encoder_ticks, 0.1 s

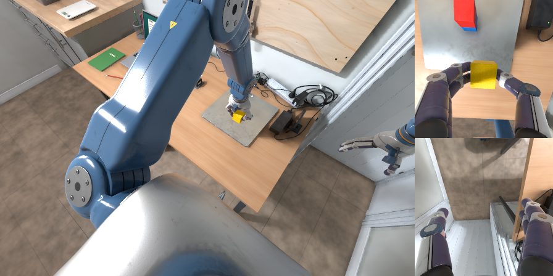R joints 119 0 67 0 -52 -90, 659 -225 202, 0 0 -100, 0 100 0, 126, tips 0 -75 146, 12 74 147, -12 74 147. L joints 126 3 99 -6 -14 94, 589 242 139, 21 1 -98, 1 -100 -1, 35, tips 0 26 145, 12 -26 146, -12 -26 146. Torso joints 762. Camera 131 43 767, 38 33 -87, 63 -77 -1
3407,2048,2806,2048,1457,1024,126,0,-75,146,12,74,147,-12,74,147,3481,2080,3175,1974,1890,3122,35,0,26,145,12,-26,146,-12,-26,146,762

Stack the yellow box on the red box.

3407,2048,2805,2048,1456,1024,126,0,-75,146,12,74,147,-12,74,147,3460,2103,3088,1992,1824,3079,20,0,13,141,12,-16,144,-12,-16,144,762
